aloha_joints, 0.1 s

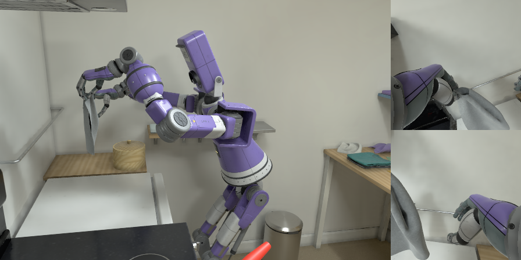R joints 117 38 -69 109 44 -74 92, 606 -43 382, 44 43 -78, 90 -25 37, 42, tips 15 19 124, 21 75 125, 4 75 125, -12 76 122. L joints 121 33 -47 88 56 -91 46, 612 140 489, 34 -21 -92, -94 -3 -34, 0, tips 15 -46 122, 21 -57 125, 5 -56 124, -12 -52 122. Torso joints 447. Base. Camera 534 1388 724, -25 -92 -29, -97 26 2
[2.119, 0.580, -0.814, 1.539, 0.981, -1.591, 0.802, 0.00, 0.015, -0.046, 0.122, 0.021, -0.057, 0.125, 0.005, -0.056, 0.124, -0.012, -0.052, 0.122, 2.036, 0.660, -1.201, 1.906, 0.760, -1.299, 1.598, 0.43, 0.015, 0.019, 0.124, 0.021, 0.075, 0.125, 0.004, 0.075, 0.125, -0.012, 0.076, 0.122, 0.447, 0.000, 0.000, 0.000]

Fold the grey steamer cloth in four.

[2.119, 0.580, -0.814, 1.539, 0.981, -1.591, 0.802, 0.00, 0.018, -0.060, 0.115, 0.020, -0.044, 0.120, 0.005, -0.052, 0.122, -0.012, -0.053, 0.122, 2.038, 0.697, -1.179, 1.940, 0.783, -1.303, 1.598, 0.47, 0.015, 0.016, 0.124, 0.021, 0.077, 0.125, 0.004, 0.077, 0.125, -0.012, 0.077, 0.122, 0.447, 0.000, 0.000, 0.000]
